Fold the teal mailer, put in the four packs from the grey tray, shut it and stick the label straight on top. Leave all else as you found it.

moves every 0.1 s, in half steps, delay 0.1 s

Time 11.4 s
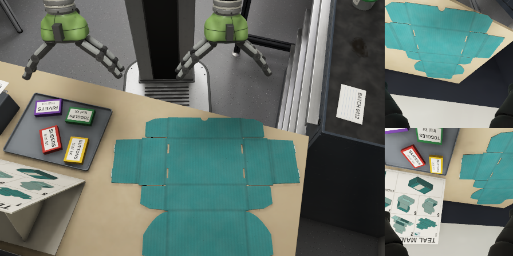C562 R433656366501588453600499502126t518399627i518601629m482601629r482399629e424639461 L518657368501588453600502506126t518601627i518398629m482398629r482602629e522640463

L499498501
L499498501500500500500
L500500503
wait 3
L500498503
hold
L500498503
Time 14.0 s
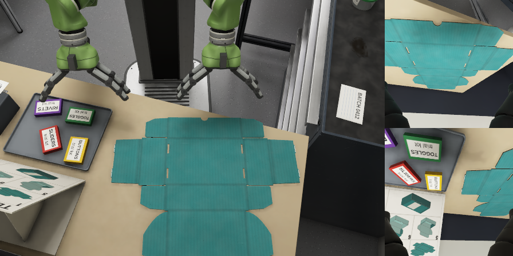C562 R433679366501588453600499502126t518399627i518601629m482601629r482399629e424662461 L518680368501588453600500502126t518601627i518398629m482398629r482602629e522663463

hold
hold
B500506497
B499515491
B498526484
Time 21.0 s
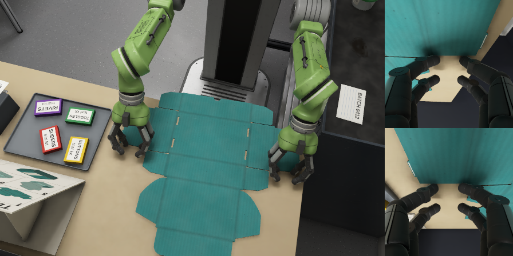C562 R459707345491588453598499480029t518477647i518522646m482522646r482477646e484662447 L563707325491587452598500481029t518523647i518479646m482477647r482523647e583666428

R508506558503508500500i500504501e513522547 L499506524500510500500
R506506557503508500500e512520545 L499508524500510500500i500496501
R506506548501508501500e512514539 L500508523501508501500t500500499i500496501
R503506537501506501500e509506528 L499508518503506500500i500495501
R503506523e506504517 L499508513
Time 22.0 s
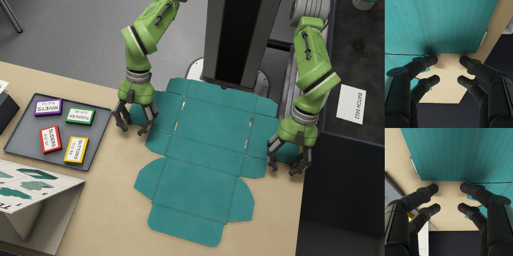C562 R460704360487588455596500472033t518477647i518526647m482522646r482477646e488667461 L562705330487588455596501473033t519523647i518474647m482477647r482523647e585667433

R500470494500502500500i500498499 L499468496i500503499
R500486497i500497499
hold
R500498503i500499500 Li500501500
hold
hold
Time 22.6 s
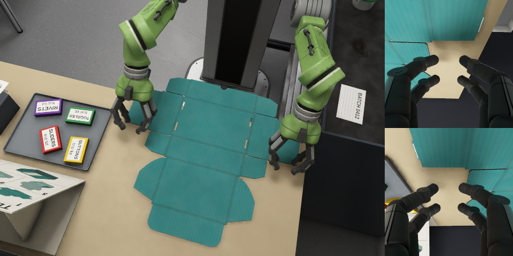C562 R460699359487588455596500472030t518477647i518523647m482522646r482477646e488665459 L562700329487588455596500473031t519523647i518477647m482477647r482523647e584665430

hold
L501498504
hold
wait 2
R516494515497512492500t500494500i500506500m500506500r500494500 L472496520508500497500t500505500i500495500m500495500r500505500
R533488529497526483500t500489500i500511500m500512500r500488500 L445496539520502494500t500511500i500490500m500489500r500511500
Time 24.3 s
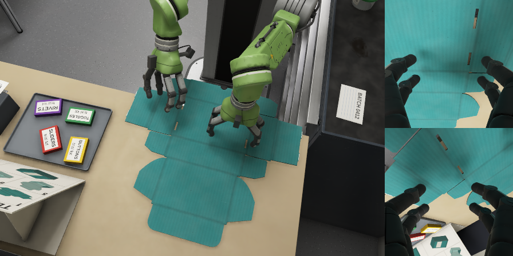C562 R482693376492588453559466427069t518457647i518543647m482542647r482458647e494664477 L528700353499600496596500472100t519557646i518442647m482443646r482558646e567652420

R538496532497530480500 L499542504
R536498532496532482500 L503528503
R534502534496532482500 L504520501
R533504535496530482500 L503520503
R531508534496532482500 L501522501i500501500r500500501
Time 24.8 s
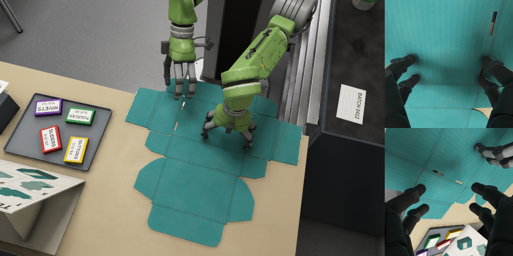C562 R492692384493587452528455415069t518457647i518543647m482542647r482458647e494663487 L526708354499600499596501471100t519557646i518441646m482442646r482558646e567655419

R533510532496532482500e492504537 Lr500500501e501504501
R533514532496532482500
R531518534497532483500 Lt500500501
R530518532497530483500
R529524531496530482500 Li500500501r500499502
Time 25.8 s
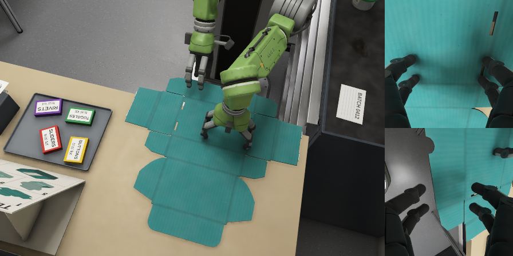C562 R507707401492586450471450419069t518457647i518543647m482542647r482458647e487663504 L526708354499600498596500471100t518558647i518442646m482442646r482559647e566654419

R501514496 Lt501500500r500498501
R500504497500500500500
R500500497
R499498496
R497498486 Li500500502
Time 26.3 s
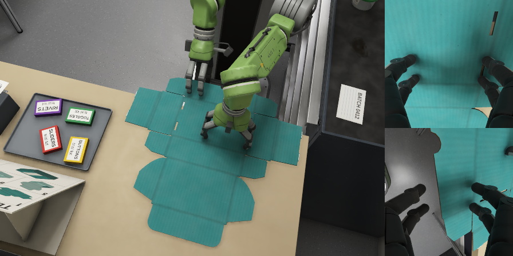C562 R507712400493586449470450419069t518457647i518543647m482542647r482458647e487664504 L526708354499600498596500471100t519558647i518442646m482442646r482558647e566654419

R494498472
R493498468
R493494470 Li500500501r500498500
R496480482
R498464490
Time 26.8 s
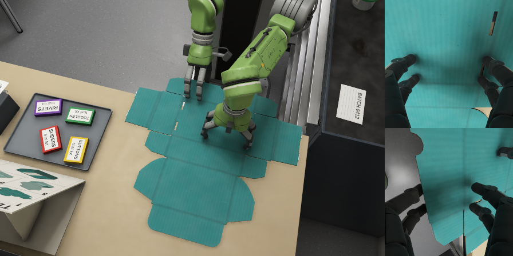C562 R505711394493586449470450419069t518457647i518543647m482542647r482458647e489665499 L526708354499600498596501471101t519558647i518442647m482442646r482558647e567654419

R497454489500500494500 Lr500498501
R494450486501500487500
R490448479501500487500 Lt499500500
R488450472500500486500t500505500 Li500501500
R486458463498500484500
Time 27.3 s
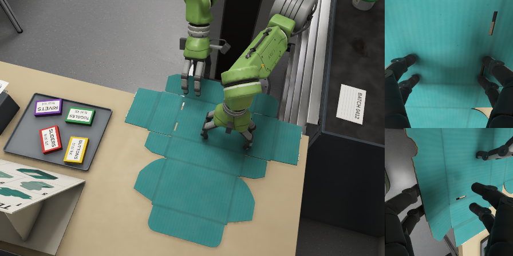C562 R504699392498586450468452418073t518453647i518543647m482542647r482458647e492663496 L526708354499600499596501472101t519558647i518442647m482442646r482558646e566654419

R483466455498500487500t500506500 Lt500499500
R481472448498500490500t500504500i500495500m500495500r500505500 Li500501500
R483482444497500492500t500508499i500489499m500489499r500512499 L504522504
R485498446t500512499i500484498m500484498r500518498
R487512451t500509499i500490498m500490498r500515498
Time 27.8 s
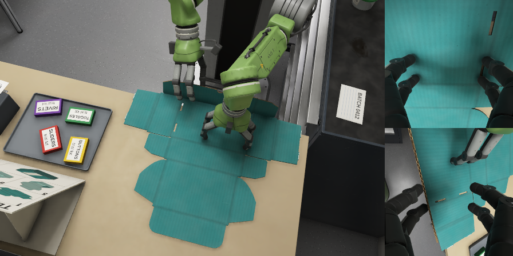C562 R500691380508585448463454419067t518455647i518538647m482538646r482457647e494663484 L526708354499600498596500473101t518558647i518441646m482442646r482558646e566654419

R488518458t500505500i500495500m500495500r500513499 Li500502501
R493524465t500498501i500509502m500510502r500499501
R496518479t500493501i500515502m500515502r500493501
R499508496501500499500r500492501
R504504521508496489500r500493501 Li500503502r500497502
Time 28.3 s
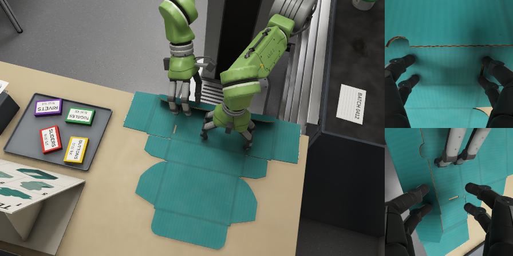C562 R497695370508585448463454419059t518461647i518536647m482536647r482461646e494663476 L526708354499600498596500473101t518558646i518441646m482442646r482558646e566654419

R505504544515494481500r500494500
R496508547520492477500 Li500504502
R489514540520490474500r500499500
R479522533520488474500r500503500 Li500504501
R471526530521488476500 Lt500501500r500497501
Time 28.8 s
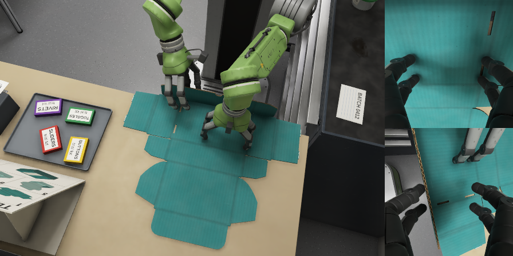C562 R497696379526588460461472412071t518456647i518543647m482543647r482453647e493661477 L526708354499600498596500473101t518557647i518441647m482442646r482558647e566654419

R459524527517490480500r500503500e486500478 Li500505501e503506503
R451522527514492486500
R444518526514492489500
R445514519513492490500
R462510493511494494500 Lr500496501
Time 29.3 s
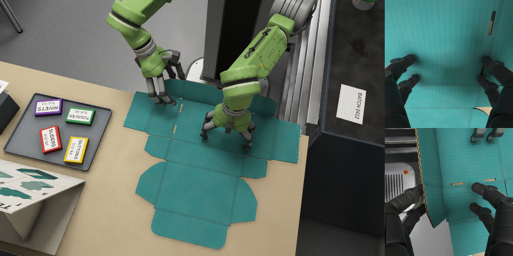C562 R485701388544587476466491406070t518457647i518543647m482543647r482456647e489660471 L526708354499600498596500473101t518558647i518441647m482442646r482559647e566654419

R480506466510496498500 Li500505501
R492504453506496500500
R501502450503496500500 Lr500496501
R511500455499494501500 Li500506502
R521498459494492503500
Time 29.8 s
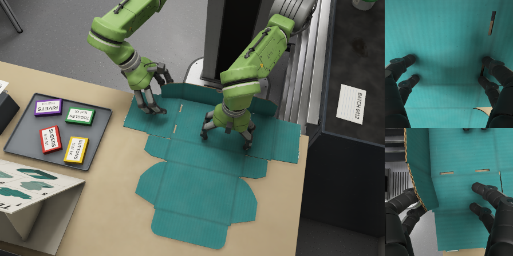C562 R480703380548586485471499404072t518455647i518543647m482543647r482456647e482656458 L526708354499600498596500473101t518558647i518441646m482442646r482559647e566654419

R528496463492488503500t501503500 Lt500499500r500495501
R536496466490484504500
R539496474490482504500
R542496483489484503500t501504500
R541498490489486503500 Lr500495501
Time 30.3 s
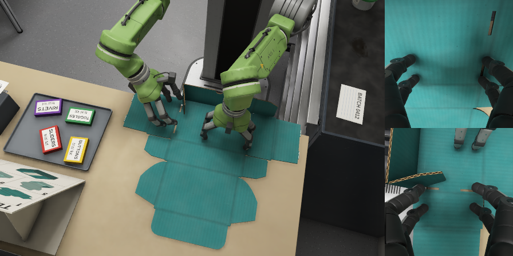C562 R487702371548587486485492401070t518457647i518543647m482543647r482456647e483656452 L526708354499600498596501473101t518558647i518441647m482442646r482559646e566654419

R532498495493488501500t500501500 Li500507501
R497492506500502494500t500500499 Lr500494501
R459484516508518486500
R441472518513526481500t500498500
R441460515513528481500
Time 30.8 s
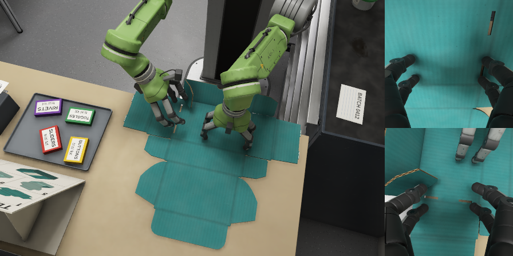C562 R489700371551585484486490401068t519459646i518543647m482543647r482456647e483655453 L526708354499600498596500473101t518558646i518441646m482442646r482558646e566654419

R443444506514528483500 Li500508501
R448436499515524487500e469462480 Li500508502r500494502
R467456496510514493500e479476485
R490484499 Li500509502
R501498499501500499500
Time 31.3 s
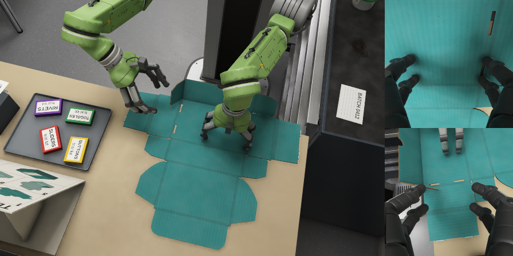C562 R475687373559579481464505407070t519458646i518543647m482543647r482457647e476648450 L526708354499600498596500473101t518558646i518441646m482442646r482559646e566654419

Re499496496 Lr500493502e501516501
hold
Li500509502
hold
hold
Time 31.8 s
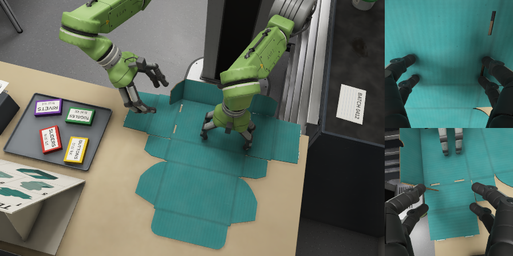C562 R475686373559579482464505407070t519458646i518543647m482543647r482457647e476647450 L526708354499600498596500473101t518558647i518441646m482442646r482559647e566655419

hold
R504500499 Li500510502r500492502
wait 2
R501500499
Lr500491501
R499500493506506497500t500504500i500495500m500495500r500505500 L507510507
R493500482514516489500 L507488510503498500500
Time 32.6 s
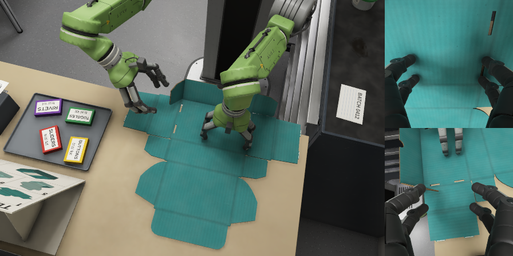C562 R475687373559579482464506407069t519458647i518543647m482543647r482457647e476647450 L526708354499600498596500473100t518558647i518441647m482442646r482559647e566655419

R487498476520522483500t499500500i500500499m500499500r500501500 L506478520501488499500
R484496476521524481500t500506500i500492499m500492499r500508499 L503478531499474499500i500499500r500500501
R484494479521524481500t500501500i500498500m500499500r500502500 L503488542500466500500i500494499r500505499
R486496478521524481500t500505499i500492499m500493499r500507499 L503494542501464501500i500493498r500506499
R487496476520524483500t500499500i500502500m500502500r500498500 L503502537500468500500i500495499r500505499
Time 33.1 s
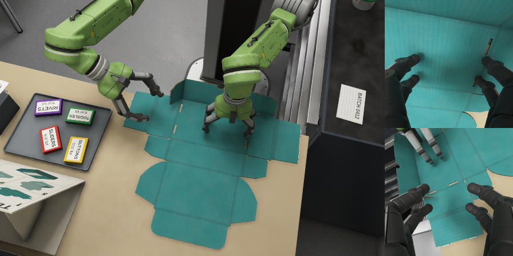C562 R471686365568571484449530420057t519463647i518536646m482536647r482464646e470642443 L526705361499600499600501493096t518558647i518446648m482442646r482554647e569654424

R487496473520524483500 L502514530500472500500
R487496473520524483500 L500524520501480499500
R486498475521524484500t500499500 L502528510
R487502479521522481500 L503522506496500501500
R491506483520522480500 L506514506489500503500i500499500
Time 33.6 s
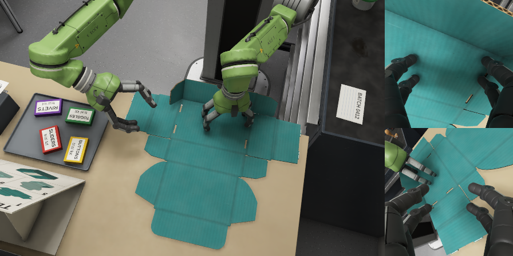C562 R467685358576562482441554441059t519462647i518538646m482537646r482462646e463636434 L526708367500600498599501511099t518557647i518443647m482442646r482558646e571656429

R493512485518522481500 L504512507484500504500
R494512486518520481500 L504512507483500506500t500501500
R494512486520520480500 L506512506480500506500i500498500
R493512485518520481500 L506512506480500506500t500500501
R491512486518520481500 L506514506480500506500
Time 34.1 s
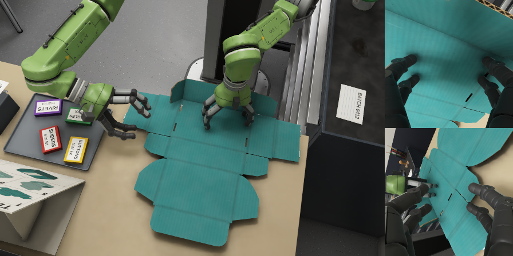C562 R465688354583550477445575464060t519462646i518538646m482537646r482462646e456633429 L526708367496598483599506511099t519558646i518443646m482442646r482558647e575659436

R493510485520520480500 L506514506480502506500i500497500
R496508487515516484500 L507514504484502504500
R499504493
hold
hold
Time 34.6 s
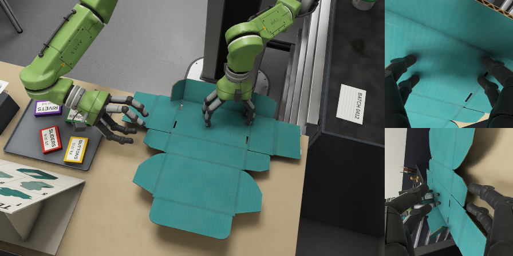C562 R463690351586543472452585480060t519462646i518538646m482537646r482462646e451631425 L527707368493596472599510510100t519558647i518442646m482442646r482558647e579663442

hold
R508516497504506499500e506518503
R515534493507510496500
R518540493508512494500
R521534493508510494500
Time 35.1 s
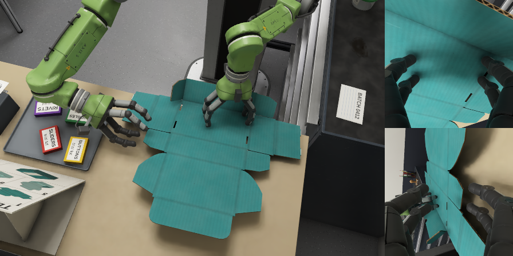C562 R465694350586542470453587485060t519462646i518538646m482537646r482462646e452634425 L527707368493596472599510510100t519558647i518442646m482442646r482558647e579663442

R541522490503504497500
R563506484494500500500
R575500484492498500500 Li500497501
R573498485493496499500 Lt499501501
R571498485493496499500
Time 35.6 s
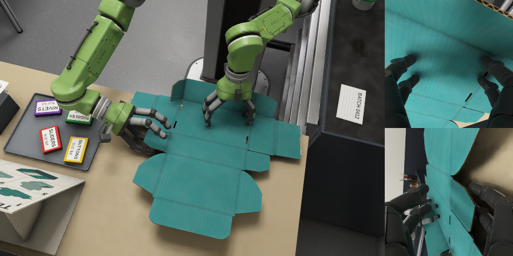C562 R480698347586540468454588485060t519462646i518538646m482537646r482462646e460639426 L527707368493596472599510510100t519557647i518442647m482442646r482558647e579663442

R565498488490494499500 Lt499502500
R541496498482490502500 L503518497506500500500
R516492504473484504500 L501520496514500497500
R503490508469480506500 L501520496518502496500i500497499
R500488508469482506500 L503522494518500493500
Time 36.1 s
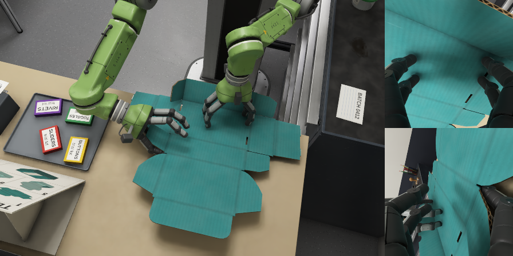C562 R491697346588536471455582466063t519462646i518541646m482538646r482462646e466642427 L527707367494598479599509510100t518558647i518442647m482442646r482558646e577662440

R502494510472484506500i500496500 L501522496518500493500
R503500511476484504500i500493500 L504522499520502494500t501499500
R502504513477484506500i500490500m500498500 L504524499521502493500i500499500
R503506511480486506500i500487500 L503524500520502491500i500501500
R503504506487490504500i500486499m500496500 L504522501514502494500i500502500r500498501
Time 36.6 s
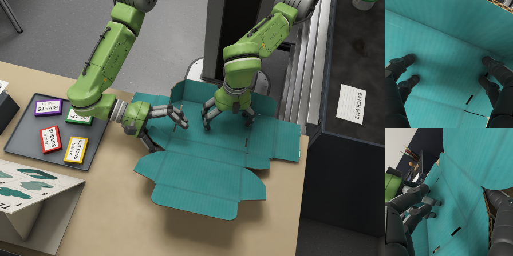C562 R491697349591534476458569441068t519462646i518546647m482542647r482462646e466644427 L526708366498600495599503512102t519558647i518440646m482443646r482559646e572657432

R503498503i500485499m500494500
Ri500485499 Lm500499502
Ri500486499m500494499 Lm500498502r500497502
Ri500487499m500494499 Lr500496502
Rt500496500i500491499m500497499r500496500
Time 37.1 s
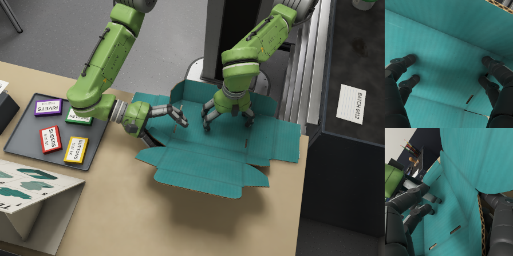C562 R491698350591534477459566437060t519462646i518539647m482540647r482462646e465644426 L526708366499600497599502512101t519558647i518442646m482443647r482559646e571656429

R506492506499498501500t500491500i500499500m500504500r500491500
R507486513499496501500t500486500i500508501m500512500r500486500e509510517
R509482517496494501500t500484500i500515501m500518499r500483500e511518520 Lr500496501
R510484518496494501500t500483500i500520500m500522498r500482500e510516518 Lm500498500
R509486517496496501500t500484500i500522499m500525497r500482500 Lm500498500
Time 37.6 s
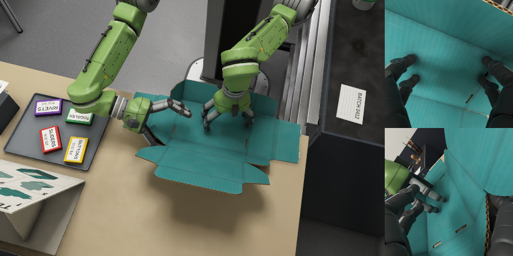C562 R492695352591535479460565435094t519445647i518555647m482557646r482446647e467646429 L526708366499600497599501511101t519558647i518442646m482442647r482559647e571656429

R507488515496496501500t500484500i500523497m500526495r500482499 Lr500496501
R507486515494494500500t500483496i500523492m500525491r500483496
R509486517494494500500t500486494i500521488m500523486r500483492
R513488518496494501500t500483490i500519485m500520483r500483489
R516488518494494503500t500483488i500519483m500520481r500481488
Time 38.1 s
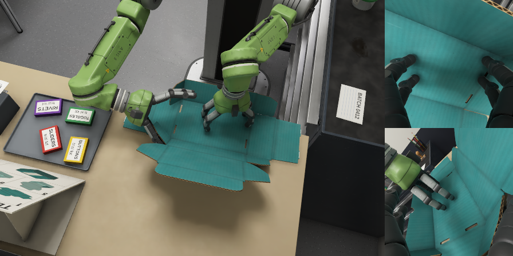C562 R493692357592534482463562431126t519419642i518595635m482596634r482418642e469648434 L526708366500600498599501511101t519558647i518442646m482442647r482558646e571656429

R519490518494494503500t500482486i500517482m500518481r500482489
R520492517496494501500t500489491
R521492515494494500500t500495495i500505494m500506492r500495496
R521494515492494500500i500501499m500503496e511500514 Lr500496501e501506499
R516506518484490502500i500499500m500501498
